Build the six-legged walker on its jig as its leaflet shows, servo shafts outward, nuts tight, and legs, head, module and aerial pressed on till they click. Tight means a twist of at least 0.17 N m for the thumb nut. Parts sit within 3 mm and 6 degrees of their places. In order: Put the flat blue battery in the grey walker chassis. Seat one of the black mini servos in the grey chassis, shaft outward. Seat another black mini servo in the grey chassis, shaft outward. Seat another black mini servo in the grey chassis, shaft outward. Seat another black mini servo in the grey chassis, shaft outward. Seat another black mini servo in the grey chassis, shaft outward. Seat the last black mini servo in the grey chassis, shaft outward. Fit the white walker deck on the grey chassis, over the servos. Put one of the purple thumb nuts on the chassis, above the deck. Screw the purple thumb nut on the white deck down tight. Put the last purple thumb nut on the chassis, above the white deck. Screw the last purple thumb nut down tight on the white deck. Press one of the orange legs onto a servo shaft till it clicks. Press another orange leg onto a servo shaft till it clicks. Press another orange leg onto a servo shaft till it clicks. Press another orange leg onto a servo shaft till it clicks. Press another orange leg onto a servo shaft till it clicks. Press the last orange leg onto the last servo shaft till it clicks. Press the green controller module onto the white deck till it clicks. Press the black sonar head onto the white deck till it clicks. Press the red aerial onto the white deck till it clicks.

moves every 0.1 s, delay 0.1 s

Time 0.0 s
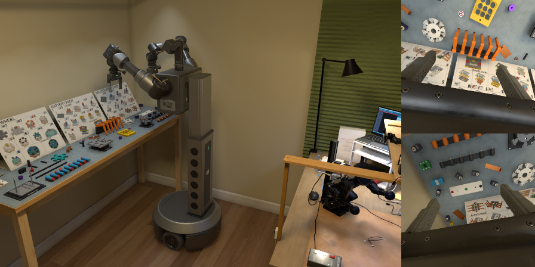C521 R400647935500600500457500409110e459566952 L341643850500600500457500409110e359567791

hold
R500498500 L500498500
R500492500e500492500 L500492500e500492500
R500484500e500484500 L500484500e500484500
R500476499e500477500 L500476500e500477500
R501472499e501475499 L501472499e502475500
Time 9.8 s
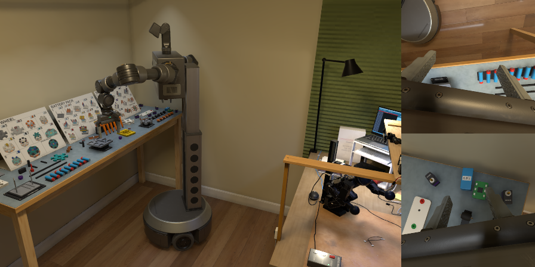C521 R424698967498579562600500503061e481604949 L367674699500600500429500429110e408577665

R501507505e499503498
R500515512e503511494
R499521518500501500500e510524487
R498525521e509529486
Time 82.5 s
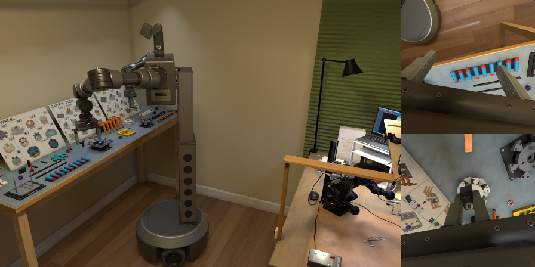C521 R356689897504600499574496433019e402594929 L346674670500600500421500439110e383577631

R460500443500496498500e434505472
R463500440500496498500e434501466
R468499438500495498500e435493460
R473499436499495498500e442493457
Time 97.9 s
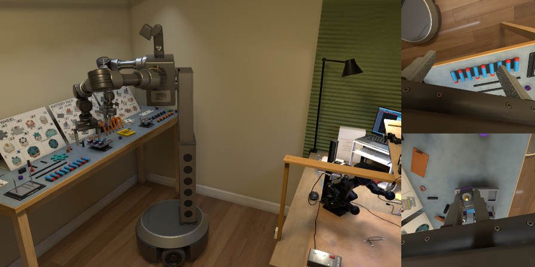C521 R340689780485599497594514470019e330594831 L346674670500600500421500439110e383577631

R511538467499508500500e510530460
R505538484499504500500
R501527497
R499514502
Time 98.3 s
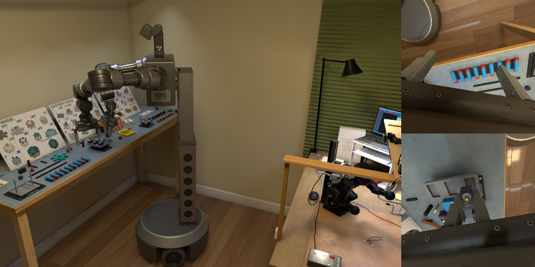C521 R345702764484599499590514458019e333603812 L346674670500600500421500439110e383577631

hold
hold
hold
R500501500
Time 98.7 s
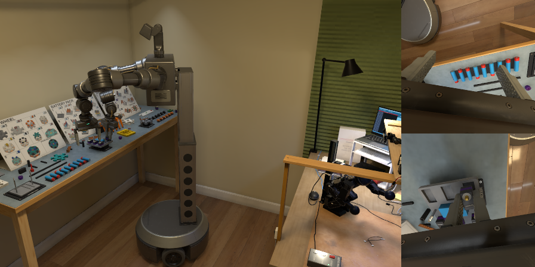C521 R345705764484599498590514458019e334606813 L346674670500600500421500439110e383577631

R500502500
R500503501
R501504500
R502504501
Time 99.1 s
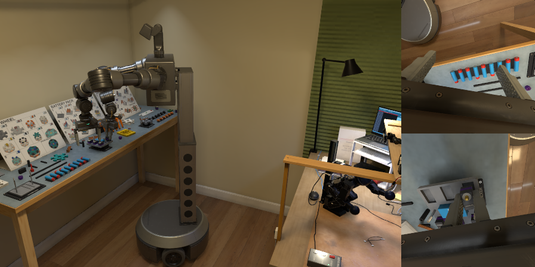C521 R345706764484599498590514458019e334606813 L346674670500600500421500439110e383577631

R504502501
R504501502501500499500
R502502501501500497500
R500503500501501494500
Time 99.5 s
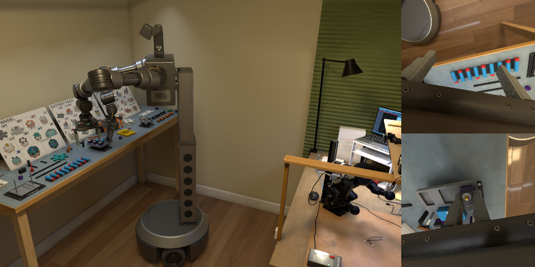C521 R346707765484599499590514458019e334608813 L346674670500600500421500439110e383577631

R499504500501501491500
R498504500501500490500
R498503500500500491500
R499501500500500495500
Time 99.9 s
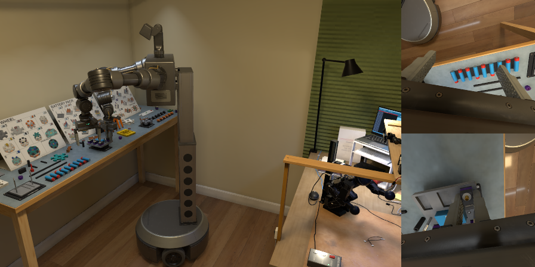C521 R345709765495600500590505457019e334609814 L346674670500600500421500439110e383577631

hold
hold
R500500500500500500511
hold
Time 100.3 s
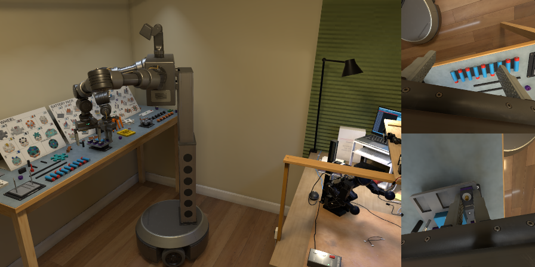C521 R345709765500600500590501457019e334609815 L346674670500600500421500439110e383577631

hold
hold
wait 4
R500491500
R500480501
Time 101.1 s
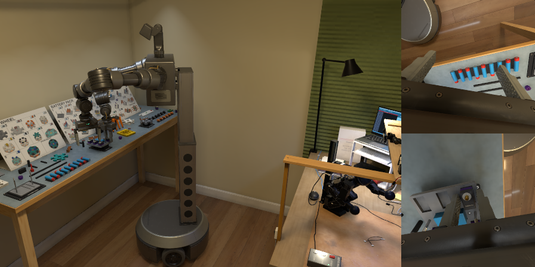C521 R345709765500600501590500457030e334609815 L346674670500600500421500439110e383577631

R498464508500502500500
R496455519500505500500e492466521
R491462538500509500500e491468542
R486478556499513500500e493478559
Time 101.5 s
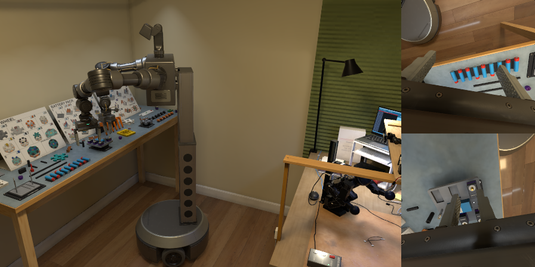C521 R344694769499600500589501453030e331600820 L346674670500600500421500439110e383577631

R483492568499516500500
R483497570499517500500
R484500570500519500500
R485501568500520500500
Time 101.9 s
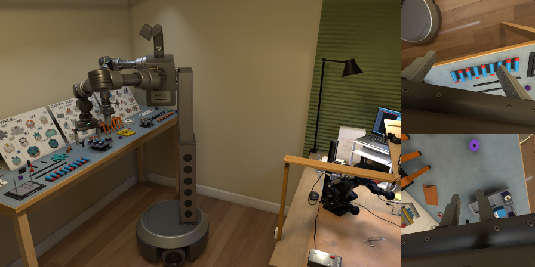C521 R337691796499600499576500435030e330594847 L346674670500600500421500439110e383578631

R488501568500521501500e520498569
R490501569500522501500e525495568
R494500571500523501500e530495564
R497501571499524501500e536496564
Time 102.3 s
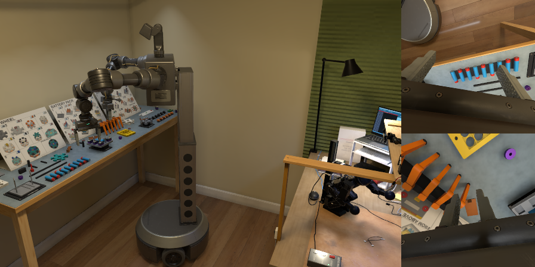C521 R332691824498600499553500415030e338593875 L346674670500600500421500439110e383577631

R501500571499525502500
R505499570500526502500
R511500569500526501500
R516500568500526501500
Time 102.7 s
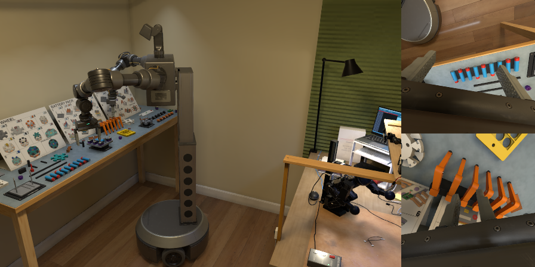C521 R333691853495600499520500402030e354593900 L346674670500600500421500439110e383577631

R521500567500527501500
R525500566501528502500e559500538
R530500564501528502500e561498533
R535500561501528501500
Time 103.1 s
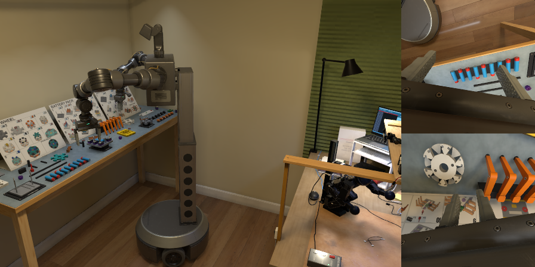C521 R342691880493600501481500402030e378593919 L346674670500600500421500439110e383577631

R540500557501527501500
R544500554501527501500
R549500551501527502500
R552500549502527501500
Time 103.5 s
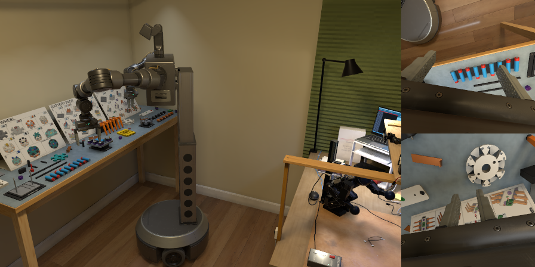C521 R358691903493600504445500416030e405594929 L346674670500600500421500439110e383577631

R555499546502527501500e573506502
R556499544501527501500e572507496
R557500541501526501500e568506491
R558500540502525500500e561501488
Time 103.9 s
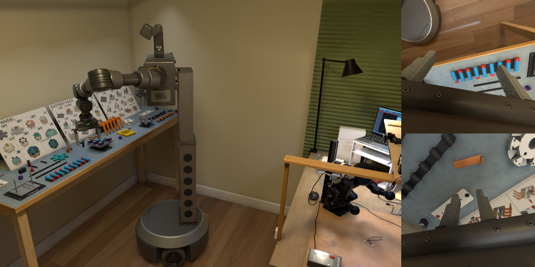C521 R384691924494599509415499447030e442597930 L346674670500600500421500439110e383577631

R558500539502524500500e557502484
R559500539502523500500
R559500539501522501500
R561500539501522500500
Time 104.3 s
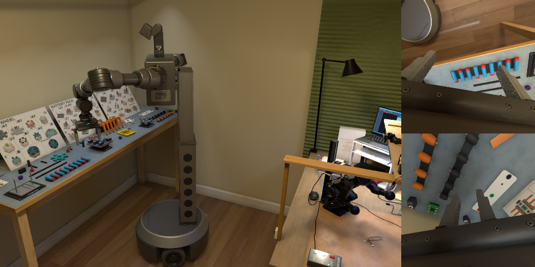C521 R405691938497599512404500474030e459597925 L346674670500600500421500439110e383577631

R560500538502520500500e536498481
R559501538502519500500e529501483
R558504538502517500500e524501485
R557509537501516500500e515504490
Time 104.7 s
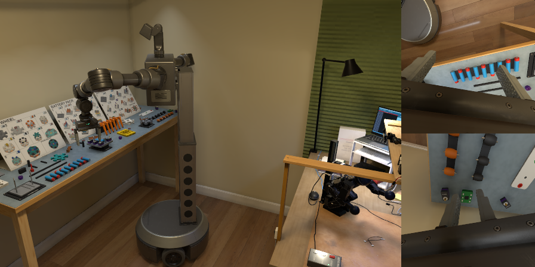C521 R429691954500599514400500502030e475596917 L346674670500600500421500439110e383577631

R546525530501514499500e506517494
R531538520501511499500e497525499
R515539511501506500500
R504528504501502500500
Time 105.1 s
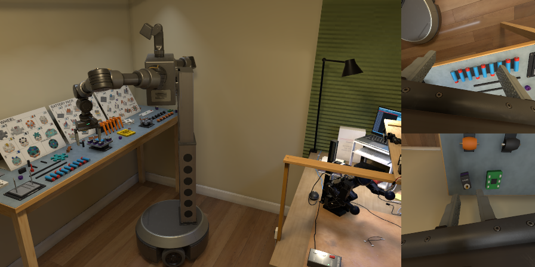C521 R447704966503599515402500520030e477604914 L346674670500600500421500439110e383577631

R498514500
hold
hold
hold
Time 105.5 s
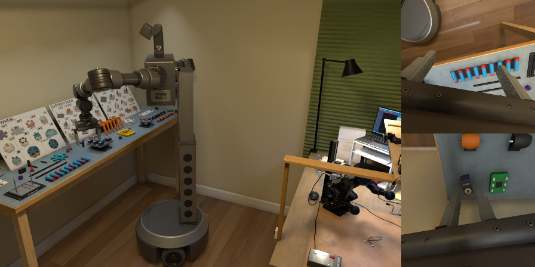C521 R446708966503599515402500521030e476607914 L346674670500600500421500439110e383577631

R501505500
R501511500500499500500
R501519500
R500525500500499500500
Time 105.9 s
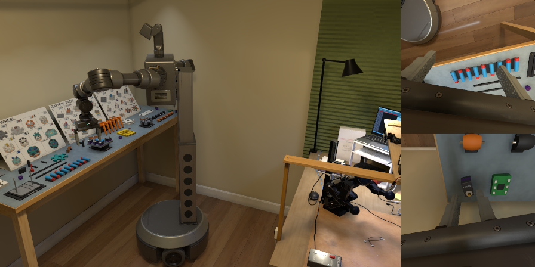C521 R447710966503599515402500520030e476608914 L346674670500600500421500439110e383577631

R500523499
R499515500
R500507500
hold
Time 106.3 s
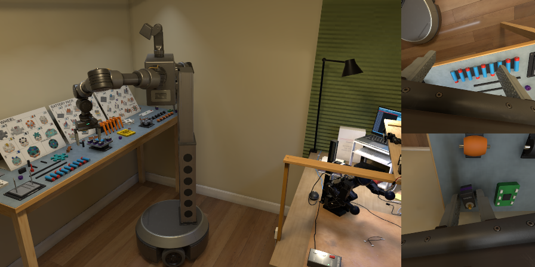C521 R446719966503599515402500519030e474614914 L346674670500600500421500439110e383577631

hold
hold
R500500500500500500470
hold
hold
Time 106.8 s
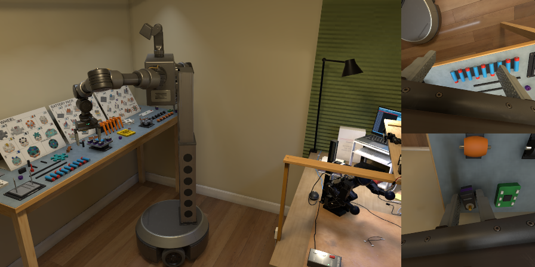C521 R447719965503599515402500519021e474614914 L346674670500600500421500439110e383577631

hold
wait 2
R500491500
R500480500
R500462500500498500500
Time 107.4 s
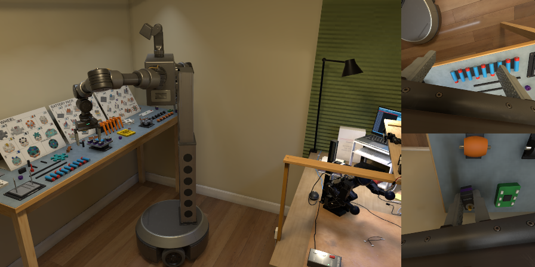C521 R446718965503599515402500519019e474614914 L346674670500600500421500439110e383577631

R498448498500494500500
R490442492500485500500
R479446484499477501500
R463462473499470501500
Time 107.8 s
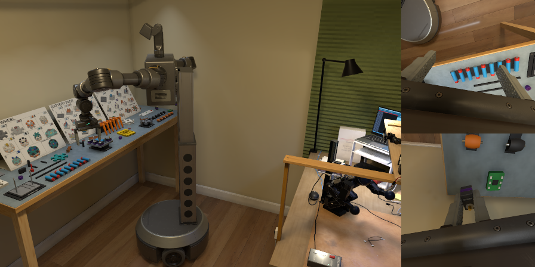C521 R445699964501599516400500510019e479600914 L346674670500600500421500439110e383577631

R451480465499466501500
R444494460499464500500
R442499458498461500500
R441500456498458501500e477501515
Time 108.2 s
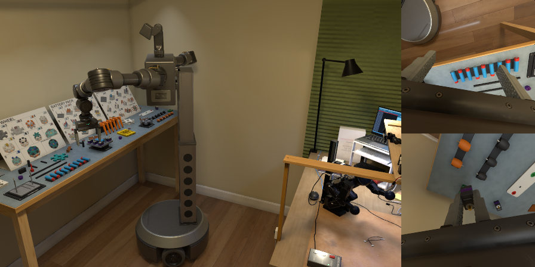C521 R428688952494599514406499466019e478591915 L346674670500600500421500439110e383577631

R443500456498456501500e473503517
R444500457498454501500e467502518
R445500456498453500500e458500520
R445500456498451500500e451501522
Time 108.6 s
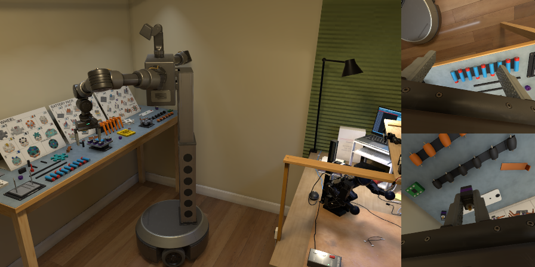C521 R404688934487599506443498418019e467591921 L346674670500600500421500439110e383577631

R444500457499449499500e444502518
R445500458499448499500e437504517
R446500457498447499500e432505513
R448500457498447499500
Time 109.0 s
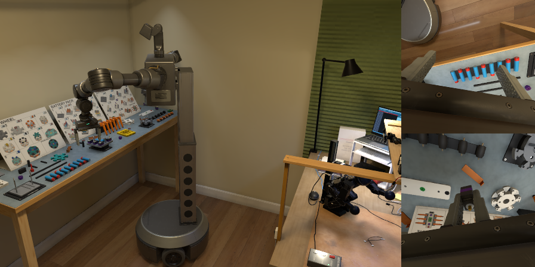C521 R379689914489599493521496402019e437593931 L346674670500600500421500439110e383577631

R447499457499446499500
R448500456500445499500
R449499454500444499500
R453500453500444498500
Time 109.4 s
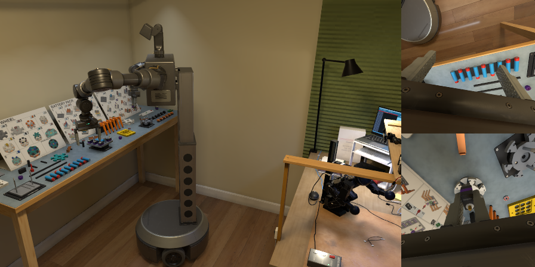C521 R358689896499599487583494444019e404594929 L346674670500600500421500439110e383577631

R457499450501444498500e417502472
R461499446501444499500e421501465
R465499444501445500500e427498459
R472500441501445499500e428496451
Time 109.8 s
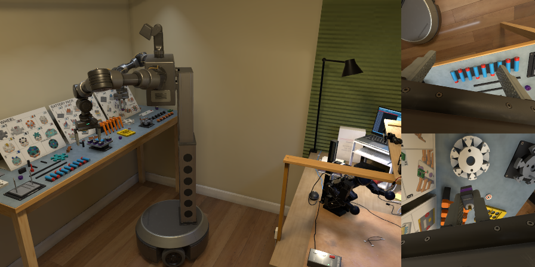C521 R341689876510599491598492520019e372595915 L346674670500600500421500439110e383578631

R477499439501446500500e433490446
R483499436501447500500e439491441
R488499435501448500500e447487435
R492500434502449500500e452488430
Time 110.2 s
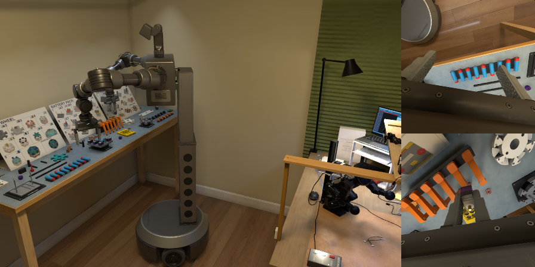C521 R332689850514599503556490582019e347591891 L346674670500600500421500439110e383577631

R495499434501451501500e461491430
R499499434501453501500e469496430
R500499433500454501500e475495429
R503501433501456501500
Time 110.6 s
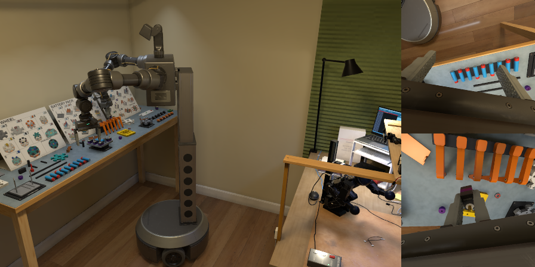C521 R330688827509599512499488599019e335589869 L346674670500600500421500439110e383577631

R504500432500459501500
R506500431500461501500
R506500432500464501500
R506503433500467501500
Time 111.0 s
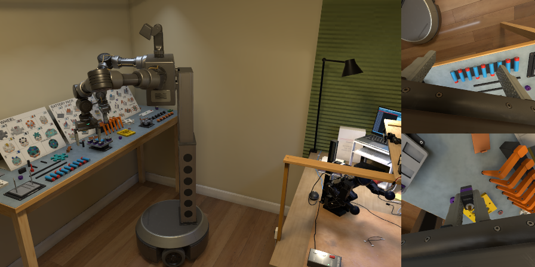C521 R332689799499599515443487581019e330588840 L346674670500600500421500439110e383577631

R506510436500470501500
R505525449500475501500
R503538464499482501500
R501537483499491501500
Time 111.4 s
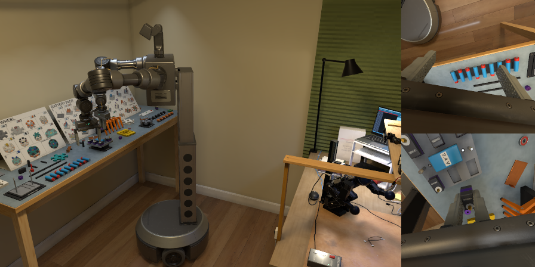C521 R334693774492599514415486550019e332592814 L346674670500600500421500439110e383577631

R500527496
R500514502
R500505502
R500500500500500500500
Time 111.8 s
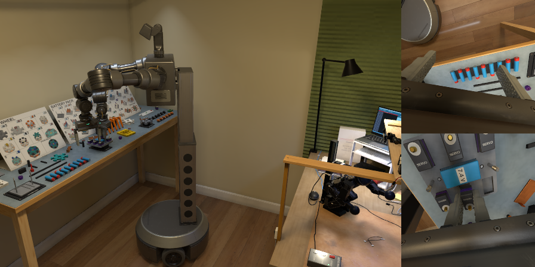C521 R335705769490599513411486543019e334601809 L346674670500600500421500439110e383577631

hold
hold
hold
R500501501
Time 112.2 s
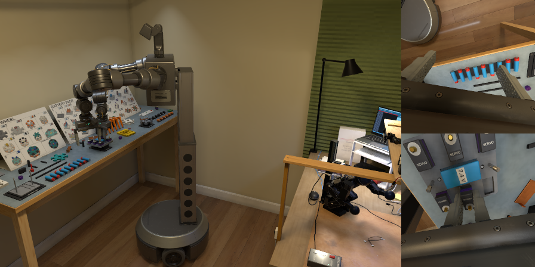C521 R335705769490599513411486543019e334601809 L346674670500600500421500439110e383577631

R500503500
R500504499
R501504499
R503503501
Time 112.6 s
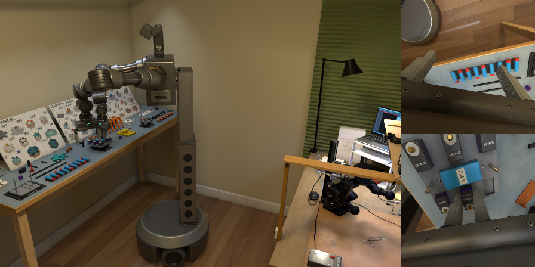C521 R334706769490599513411486543019e334602808 L346674670500600500421500439110e383577631

R504501502
R503501502500499497500
R501502501500499495500
R500504500500500492500
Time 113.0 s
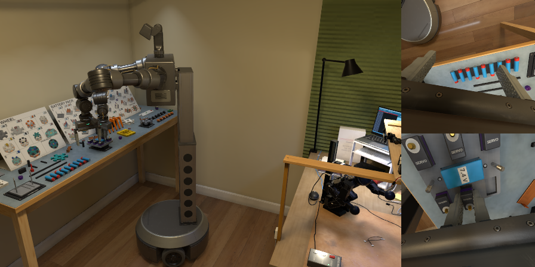C521 R336707769491599513410487542019e334603809 L346674670500600500421500439110e383577631

R499504500501500491500
R498504500501500490500
R499503500501500493500
R499501500
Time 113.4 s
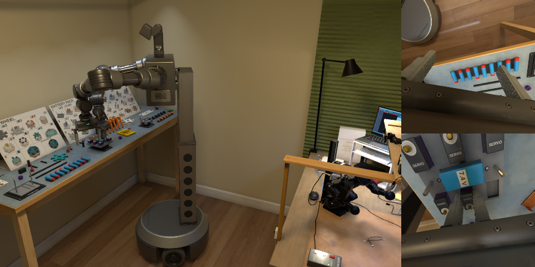C521 R335709769504599514409497542019e335604809 L346674670500600500421500439110e383577631

hold
hold
R500501500500500500511
hold
hold
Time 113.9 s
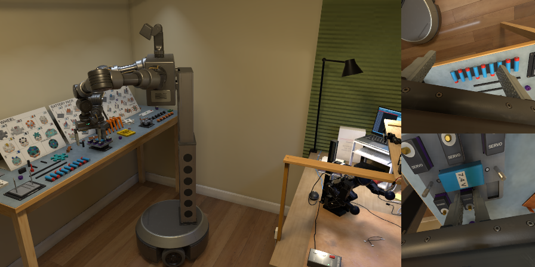C521 R335709769507599514409500542019e335605808 L346674670500600500421500439110e383577631

hold
R500499500
R500499500
hold
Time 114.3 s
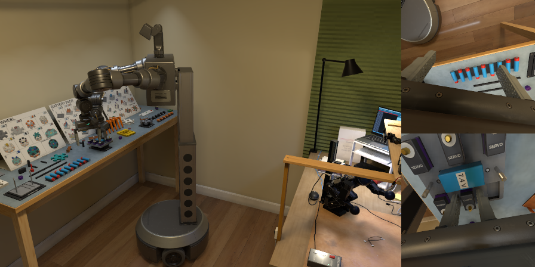C521 R335709769506599514409500542030e335605808 L346674670500600500421500439110e383577631

hold
R500498500
R500491500
R500481502500501500500
R500466508500505500500
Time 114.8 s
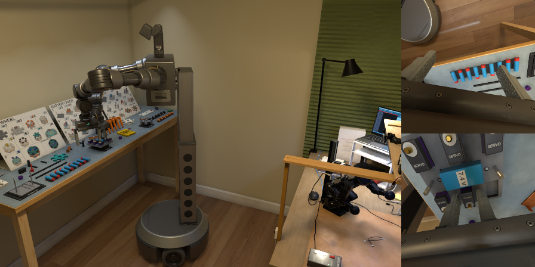C521 R335707769506599514409500542030e335604808 L346674670500600500421500439110e383577631

R500456518500510500500
R500462537500518500500e489469544
R500477556501525499500e491475557
R500490568501531498500e493486570
